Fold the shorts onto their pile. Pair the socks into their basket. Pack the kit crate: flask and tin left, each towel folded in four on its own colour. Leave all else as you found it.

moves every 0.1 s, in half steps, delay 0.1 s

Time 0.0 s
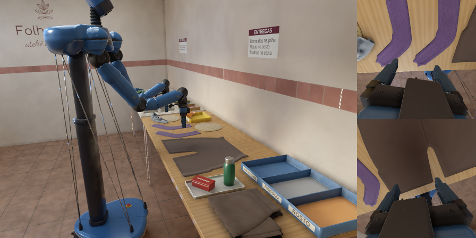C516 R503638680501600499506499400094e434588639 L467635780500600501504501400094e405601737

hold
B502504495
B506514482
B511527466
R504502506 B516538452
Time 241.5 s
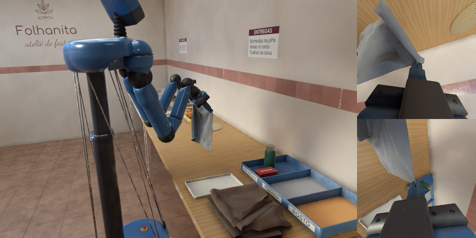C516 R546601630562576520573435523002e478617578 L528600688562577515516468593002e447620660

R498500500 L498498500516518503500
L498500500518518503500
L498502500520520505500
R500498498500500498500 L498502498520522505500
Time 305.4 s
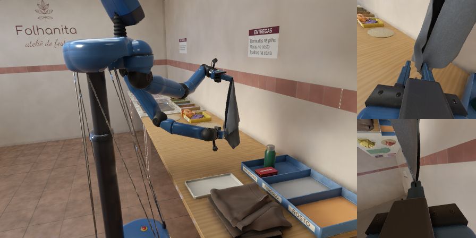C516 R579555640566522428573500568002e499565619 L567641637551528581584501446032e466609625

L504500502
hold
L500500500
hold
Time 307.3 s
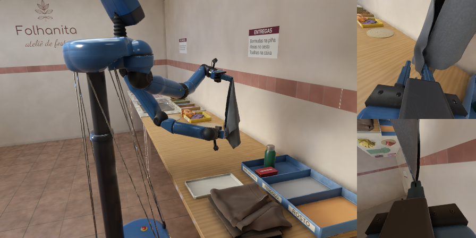C516 R579555640566522428573500568002e499565619 L569641639551528581584501446028e467608626

L506498496
L504498496500500500494
L504500496
L504500496500500500497
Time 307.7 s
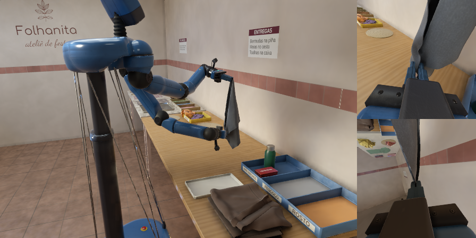C516 R579555640566522428573500568002e499565619 L570641638551528581584501446010e468607625

L504500496
L504500496500500500505
hold
L500498498
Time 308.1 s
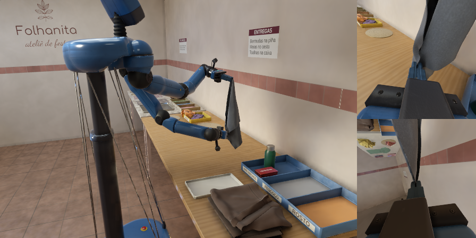C516 R579555640566522428573500568002e499565619 L571641638551528581584502446003e470606625

L498498500500500500495
L500500500
hold
hold
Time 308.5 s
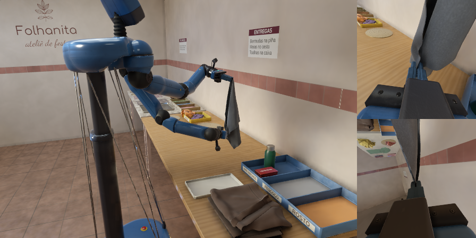C516 R579555640566522428573500568002e499565619 L571641638551528581584502446006e470606625

hold
L500498498
hold
hold
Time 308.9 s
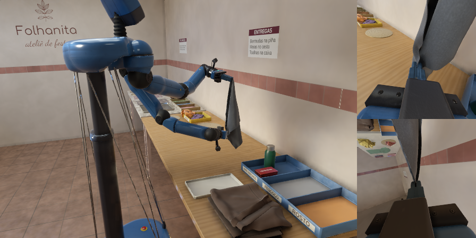C516 R579555640566522428573500568002e499565619 L571641637551528581584502446002e470606624

hold
hold
hold
hold
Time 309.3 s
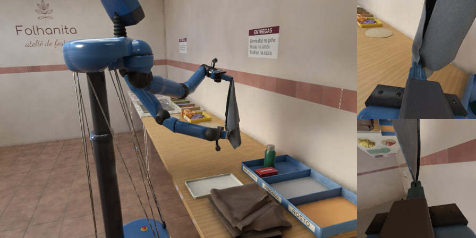C516 R579555640566522428573500568002e499565619 L571641637551528581584502446002e470606624

hold
hold
hold
hold
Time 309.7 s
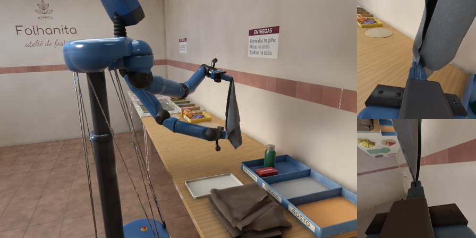C516 R579555640566522428573500568002e499565619 L571641637551528581584502446002e470606624

hold
hold
hold
L498500504500508500500
R498500500 L494500508500516500500
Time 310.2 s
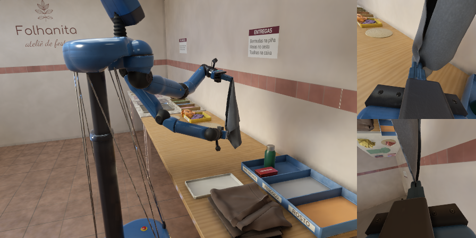C516 R579555640566522428573500568002e499565619 L571641637551528581584502446002e470606624

R496502500500498500500 L489498511502522502500
R496500498502496500500 L487498513502526502500
R496500498502494498500 L485498515502530502500
R496502496502494498500 L485498513502532502500
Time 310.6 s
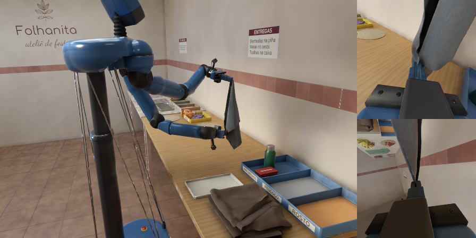C516 R578555640568522430572499570002e498569618 L569641640565529570573503432002e456616633

R496502496502494498500 L485498515500534502500
R498502496502492498500 L485496517500534502500
R496502496502492498500 L483496517502534502500
R494502496504492498500 L483498517502532502500
